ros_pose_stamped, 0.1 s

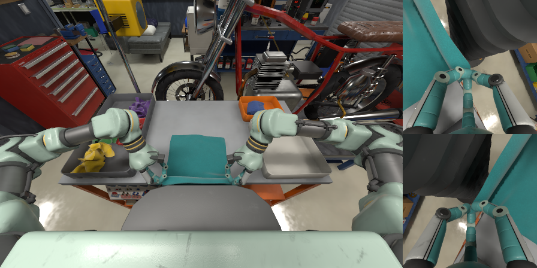R 264 -120 1002, -40 31 -86, 91 1 -42, 4, tips 0 -6 146, 11 6 145, -8 8 146. L 265 154 1003, -40 -31 -86, -91 -1 42, 0, tips 0 4 146, 7 1 141, -6 -9 144. Base. Head 0 52. Camera 100 0 1490, 61 0 -79, 0 -100 0
right_pose: {position: {x: 0.2637, y: -0.1202, z: 1.0021}, orientation: {x: -0.703, y: -0.661, z: 0.043, w: 0.260}}
right_gripper: {position: 0.0040}
right_thumb: {thumb_x: 0.0000, thumb_y: -0.0060, thumb_z: 0.1462}
right_index: {index_x: 0.0114, index_y: 0.0057, index_z: 0.1453}
right_middle: {middle_x: -0.0080, middle_y: 0.0081, middle_z: 0.1459}
left_pose: {position: {x: 0.2649, y: 0.1536, z: 1.0035}, orientation: {x: 0.708, y: -0.656, z: -0.043, w: 0.257}}
left_gripper: {position: 0.0000}
left_thumb: {thumb_x: 0.0000, thumb_y: 0.0043, thumb_z: 0.1455}
left_index: {index_x: 0.0072, index_y: 0.0011, index_z: 0.1414}
left_middle: {middle_x: -0.0060, middle_y: -0.0091, middle_z: 0.1444}
base: {forward: 0.0000, left: 0.0000, turn_left: 0.000}
head: {pan: 0.000, tilt: 0.907}

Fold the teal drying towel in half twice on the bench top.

right_pose: {position: {x: 0.2669, y: -0.1201, z: 0.9834}, orientation: {x: -0.701, y: -0.653, z: 0.065, w: 0.280}}
right_gripper: {position: 0.0167}
right_thumb: {thumb_x: 0.0000, thumb_y: 0.0154, thumb_z: 0.1323}
right_index: {index_x: -0.0126, index_y: -0.0073, index_z: 0.1277}
right_middle: {middle_x: 0.0165, middle_y: -0.0100, middle_z: 0.1260}
left_pose: {position: {x: 0.2681, y: 0.1537, z: 0.9788}, orientation: {x: 0.706, y: -0.648, z: -0.062, w: 0.281}}
left_gripper: {position: 0.0133}
left_thumb: {thumb_x: 0.0000, thumb_y: -0.0148, thumb_z: 0.1329}
left_index: {index_x: -0.0103, index_y: 0.0057, index_z: 0.1298}
left_middle: {middle_x: 0.0147, middle_y: 0.0089, middle_z: 0.1271}
head: {pan: -0.001, tilt: 0.907}
